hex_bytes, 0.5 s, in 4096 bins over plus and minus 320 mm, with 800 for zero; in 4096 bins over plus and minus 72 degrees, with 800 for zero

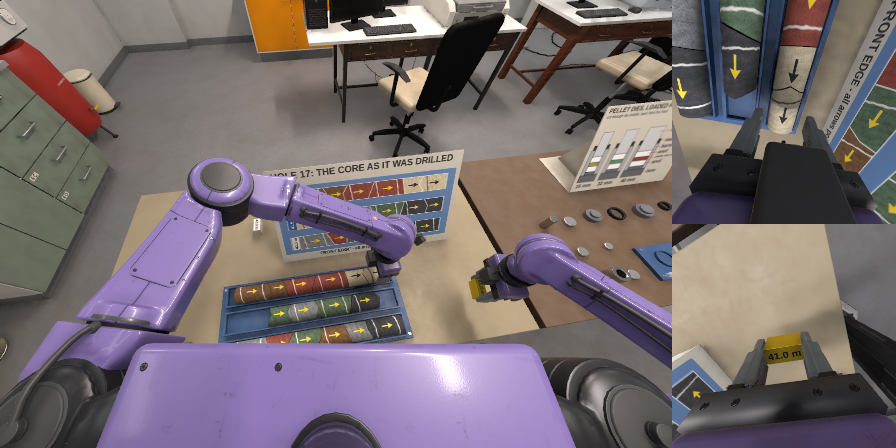R 384 597 160, 0 100 0, -7 0 -100, 46. L 123 625 223, 0 100 1, -18 -1 98, 58. Base. Head 0 59. Camera 698, 0 86 52, 100 0 0

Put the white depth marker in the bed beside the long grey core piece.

97B8177F2800800800A28B0184878A808800382628800800800800800
